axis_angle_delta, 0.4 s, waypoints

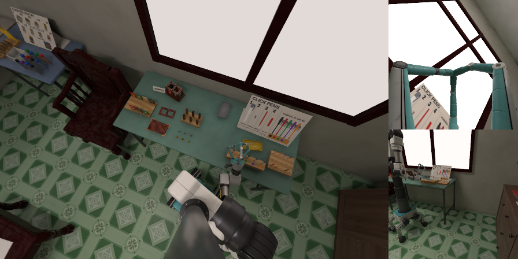R 429 6 1081, 60 42 68, 16 -90 41, 0, tips 0 -6 167, 5 3 167, -5 3 168. Base. Head 39 69. Camera 14 30 2039, 28 23 -93, 63 -78 0

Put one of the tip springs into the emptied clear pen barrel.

position: 0.1 0.0 -1.0; rotation: -0.72 0.24 -0.65 2.2; thumb: 0.0 0.3 -0.1; index: -0.3 -0.2 -0.2; middle: 0.3 -0.2 -0.3
base: 0.0 0.0 0.0
